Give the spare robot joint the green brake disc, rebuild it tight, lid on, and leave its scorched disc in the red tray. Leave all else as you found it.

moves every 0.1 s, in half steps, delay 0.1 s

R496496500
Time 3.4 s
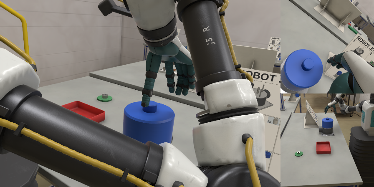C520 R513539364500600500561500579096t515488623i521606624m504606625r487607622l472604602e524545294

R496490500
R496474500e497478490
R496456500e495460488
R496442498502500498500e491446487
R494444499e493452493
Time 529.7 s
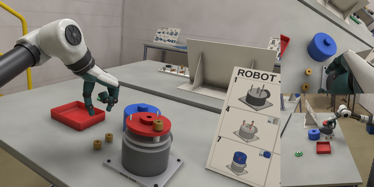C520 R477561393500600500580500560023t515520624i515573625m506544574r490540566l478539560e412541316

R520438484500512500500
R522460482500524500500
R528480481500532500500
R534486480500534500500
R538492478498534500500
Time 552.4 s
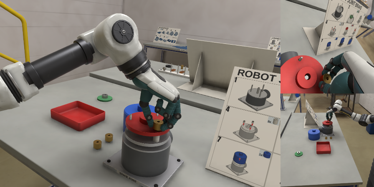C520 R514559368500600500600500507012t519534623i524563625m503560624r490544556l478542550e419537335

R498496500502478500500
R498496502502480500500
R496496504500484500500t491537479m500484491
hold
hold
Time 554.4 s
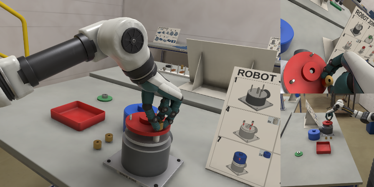C520 R514559370500600501588500547007t497537620i524554622m506563625r490544556l478542550e420533328

Rt519533485i498492496m500477488
Rt520534485
R498496498500500500500t521535484i498491496
hold
Rt522536483
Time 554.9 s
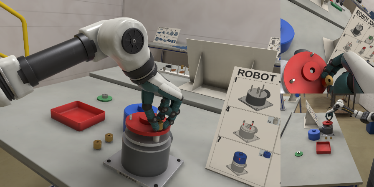C520 R514559370500600501588500548008t499536620i523555623m504563624r490544556l478542550e420533328

hold
R496496500500500500500t523536482i497489495m501477488
Rt523537481
Rt524537481i497487494
hold
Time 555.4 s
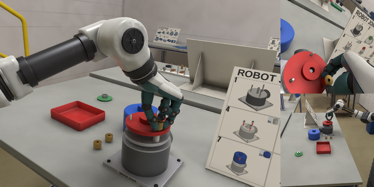C520 R514559369500600501588499548010t502535621i523557623m505563625r490544556l478542550e420533328

R496496500500500500500t524538480
hold
Rt523539479i497484492
hold
hold
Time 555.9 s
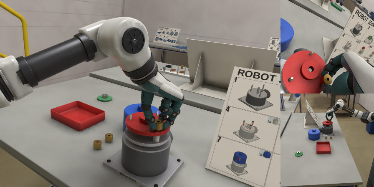C520 R514559369500600500588500548013t512533623i524561624m505562625r490544556l478542550e420532327

Rt514539478i496480491m500479489
hold
Rt508538479
Rt503524490i496488496m503488494
Rt498503499i498498499m502498499
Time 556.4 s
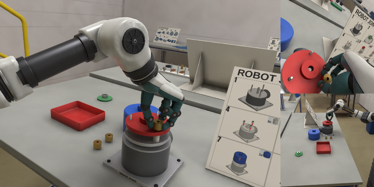C520 R514559368500600500588500548010t522535623i526561624m501559624r490544556l478542550e420532327

Rt497497500i500502500m501503500
Rt497496500i500504500m500504500
Rt498490500i500508500m501508500r500499501l500499501
Rt497488501i499510501m502510500r500497503l500499503
Rt497491501i499506501m502510501r500499503l501498506
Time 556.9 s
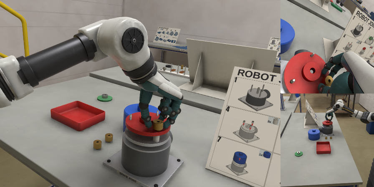C520 R513559370500600501588500548025t519527624i525567624m503567624r490543556l478542551e420533328

Rt497497501m503504501r500498507l500499504
Ri499500500
Rm501498500r500499503l501498503
Rr500500502l501499504
Rr500500502l501499503
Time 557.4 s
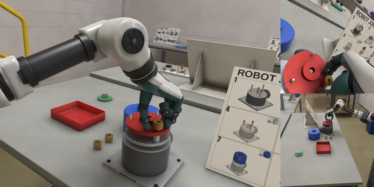C520 R514559370500600501588500548036t516521625i524572625m506573625r490540563l479539557e420533328

hold
Rt499500500r500500502l500500501
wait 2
R498494496498516500500
R499494492498528500500
R499494494498536500500
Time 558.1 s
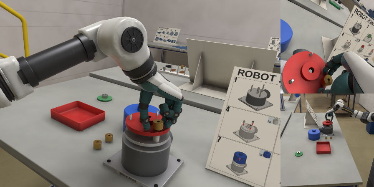C520 R514559369500600500591500542036t515521625i524572625m506572625r490540566l479539560e420533328

R499496494498536500500
R498496498500534500500
R498496498500534500500
R496496498500534500500
R496496498498536500500
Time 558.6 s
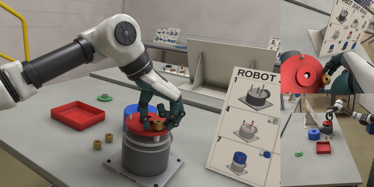C520 R514559368499600500599501514036t515521625i524572625m506572625r490540566l479539560e420536333

R498496498498536498500
R498494498498534498500
R498494498500534500500
R498494498500534500500
R498494500498534500500
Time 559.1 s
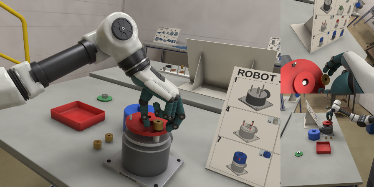C520 R515559368499600500599501483036t515521625i524572625m506572625r490540566l479539560e420538341

R496496500498532500500
R496496500498522500500
hold
hold
hold
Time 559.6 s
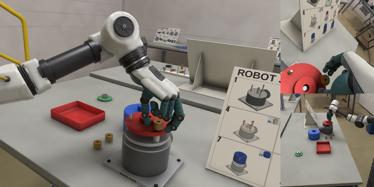C520 R515559367499600499594500465036t515521625i524572625m506572625r490540566l479539560e420537349

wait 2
Rt500499500i500502501m500499500
Rt500492501i499510502m500490494
Rt500480501i496522501m499475477
Rt500472499i493528498m500475462
Rt501474497i494523497m500484462
Rt500484497i496513497m500492471
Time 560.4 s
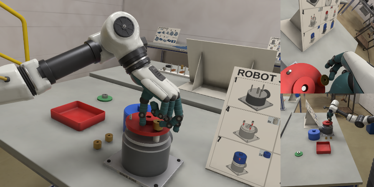C520 R515559367499600499594500465054t515504626i520593627m505552605r490540566l479539560e420537349

Ri497505498m501497489
Rm500499494
Ri499502499
Rt500502501i500499501m500501497
Rt500517502i500488501
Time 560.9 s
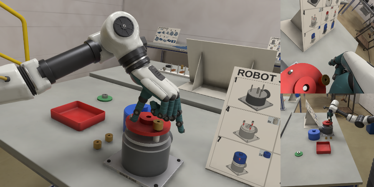C520 R515559368499600499594500465070t515488623i515602625m506543575r490540566l479539560e420538349

hold
Rt501512501i500489500
Ri500491500
Rt500500498i500490499
Rt500501498i500490500
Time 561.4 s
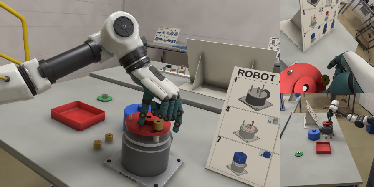C520 R515559367499600499594500465046t515505627i515587626m506544574r490540566l479539560e420537349

Rt500507499i500489500
Rt500511500i500490500
Rt500511500i500494500
Rt500511500i500496500
Rt500510500
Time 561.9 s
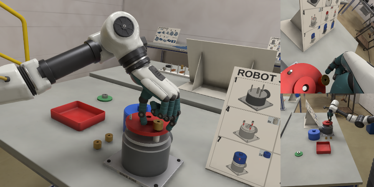C520 R515559367499600499594500465030t515513625i515572626m506544574r490540566l479539560e420538349

Rt500503499i500492498r500500499
Rt501517496i502479494m500500498r500500497l500501498
Rt500507499i501493499m500500499r500500499l500500499
Rt501519495i502485495m500500498r500500498l500500498
Rt499496502i499510502m500500502r500500502l500500501
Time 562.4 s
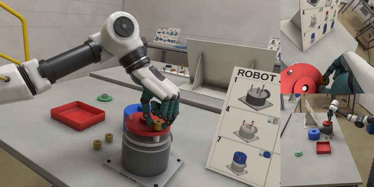C520 R515559367499600499594500465011t516527623i516562624m506544573r490540564l479539558e420537349

Rt499495502i499511502
R496498500t499493502i499512502m500500502
R496498500502504500500t500497500i500504500
R496498500502512500500t500500499i500499500
R496494500500514498500i500497499
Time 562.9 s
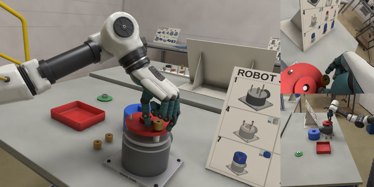C520 R515559368499600499594501465021t515522625i515573626m506544574r490540566l478539559e420538349

Rt500501500i500498500
hold
R498496498
hold
hold
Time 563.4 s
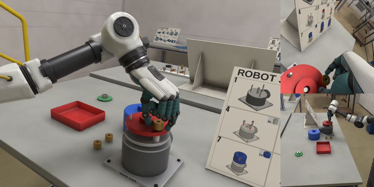C520 R515559368500600499591500459019t515523625i515571626m506544574r490540566l478539559e420537351

hold
Rt500505500i500494500
hold
Rt500505500i500494500
Rt500502499i500497499
Rt501506498i501494498m500500498r500500499l501500499
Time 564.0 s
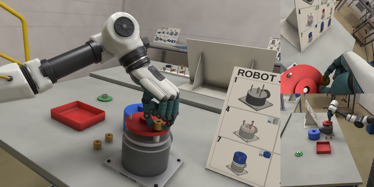C520 R515559368500600499591500459012t515527625i515565626m506544574r490540566l478539559e420537351

Rt501511497i501490497m500500497r500500497l501500497
Rt501514496i502488496m500500497
Rm500500497r500500497
Rt501514497m500500497r500500497l500500498
Rm500500497l500500498
Rm500500497r500500497l500501498
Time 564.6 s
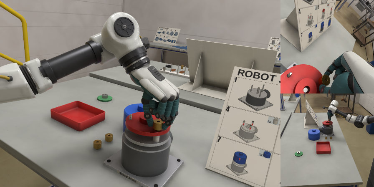C520 R515559368500600499591500459009t515529624i516562624m506544570r490540562l479539556e420537351

Rt501514496m500500497r500500497l501501498
R496496498500492500500
R498496498500466500500m500500497r500501497l500501498
R498496498500436502500
R498494498500420502500
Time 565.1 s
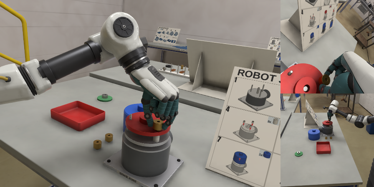C520 R515559368499600499594500467009t516529624i516563625m506544566r490540558l479541553e420538348

R496494500502416500500t498513496i502488497m500501498r500501499l500501499
R496496500502416500500
R496496500502416500500
R496496500502416502500t496512497i502487496r499501499
R496496500502418502500
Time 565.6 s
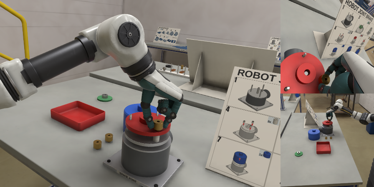C520 R515559368500600498594501535009t518530624i516563625m506545563r490542557l478542551e420534331

R496496498500422502500
R496496498500428500500
R496496498502446500500
R494496499
hold
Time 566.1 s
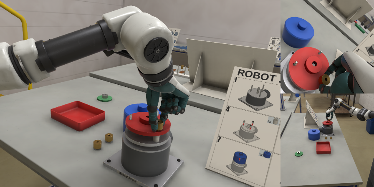C520 R515559368500600499556501583009t516530624i516563625m506545563r490542556l478542551e425524338

hold
Rt500511497i502488497
Rt500505499i501495499
Rt500499500i500501500
Rt500497500i500502500
Rt500495500i500504500
hold
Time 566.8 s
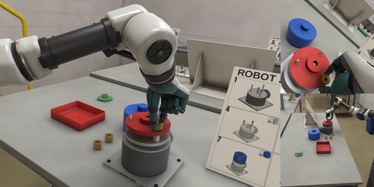C520 R514559368500600499554501584012t516529624i516566625m506545563r490542556l478542551e426523338

R494496501t500497500
Rt500498500m500499504r500498502l500499501
Ri499501500m500498507r500498506l501498505
R494494501m500498508r500500505l500499503
R494492501i499501500m500500506r500500503l501498505
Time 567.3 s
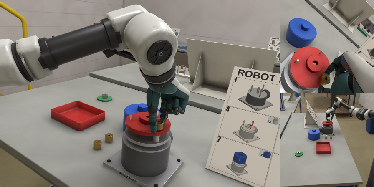C520 R514559368499600499554501584017t516524624i516568625m506544566r490541558l478541553e426523338

R494494501498518500500i500501500r500500502l500499504
R494494499498544500500m500500502r500500502
R494496499500566498500m500500502r500500502
R494496499502574498500r500500502l500500501
R494498503502580498500r500500502
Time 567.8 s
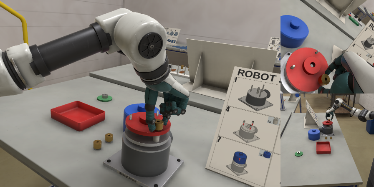C520 R515558368499600498573502568018t515524624i515570626m507543573r490541563l478539558e423528332

R496496502500582498500r500500502
R496496502500584500500
R496496502500584500500r500499501
R496498500500584500500
R494498501500584500500
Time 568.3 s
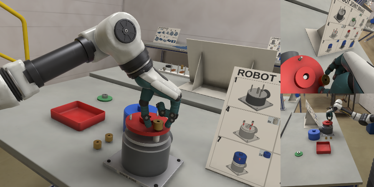C520 R515558368499600499600501505018t516524624i515570626m507543574r490541566l478539559e420537336

R494496499498570500500
R494496501498542500500
hold
hold
hold
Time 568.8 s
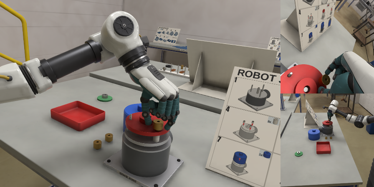C520 R515558368500600500591500459018t516524624i515570626m507543574r490540566l478539559e420537351

Rt500504500i500496500
Rt500505500i500495500
Ri500495500
Rt500501500i500498500
Rt500505499i501494499r500500499
